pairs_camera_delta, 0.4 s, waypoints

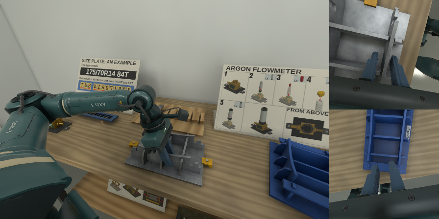R 378 90 237, 11 65 75, 95 15 -27, 20. L 16 153 405, 34 87 35, -30 45 -84, 25. Base. Head 34 28. Camera 367, 0 -88 -48

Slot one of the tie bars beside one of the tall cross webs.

R: position x=+0 y=+0 z=+0 | L: position x=+0 y=-3 z=-3 rotation rx=+0.1 ry=+0.0 rz=+0.0 grip=+13 | base forward=+0 left=+0 turn_left=+0.0
